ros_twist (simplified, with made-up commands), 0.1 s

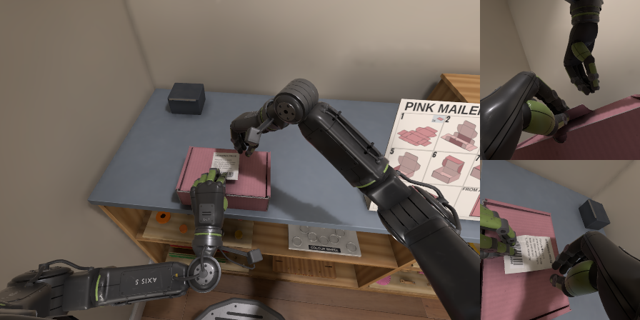R 501 36 131, 0 0 -100, 57 82 0, 6, tips 15 37 124, 21 58 125, 4 58 125, -12 59 122, -28 61 109. L 427 88 104, 93 -1 -37, -37 -14 -92, 0, tips 15 -39 124, 21 -49 125, 4 -52 124, -12 -46 121, -27 -49 109. Base. Head 6 50. Camera 98 8 575, 64 7 -77, 10 -99 0

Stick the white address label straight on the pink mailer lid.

right_twist: {linear: {x: -0.001, y: 0.135, z: -0.062}, angular: {x: 0.00, y: 0.00, z: 0.00}}
right_gripper: {position: 0.008}
right_thumb: {thumb_x: 0.000, thumb_y: 0.000, thumb_z: 0.000}
right_index: {index_x: 0.000, index_y: 0.000, index_z: 0.000}
right_middle: {middle_x: 0.000, middle_y: 0.000, middle_z: 0.000}
right_ring: {ring_x: 0.000, ring_y: 0.000, ring_z: 0.000}
right_little: {little_x: 0.000, little_y: 0.000, little_z: 0.000}
left_twist: {linear: {x: 0.001, y: 0.004, z: -0.001}, angular: {x: 0.00, y: 0.00, z: 0.00}}
left_gripper: {position: 0.000}
left_thumb: {thumb_x: 0.000, thumb_y: 0.000, thumb_z: 0.000}
left_index: {index_x: 0.000, index_y: 0.000, index_z: 0.000}
left_middle: {middle_x: 0.000, middle_y: 0.000, middle_z: 0.000}
left_ring: {ring_x: 0.000, ring_y: 0.000, ring_z: 0.000}
left_little: {little_x: 0.000, little_y: 0.000, little_z: 0.000}
cmd_vel: {linear: {x: 0.000, y: 0.000}, angular: {z: 0.00}}
head: {pan: 0.00, tilt: 0.00}
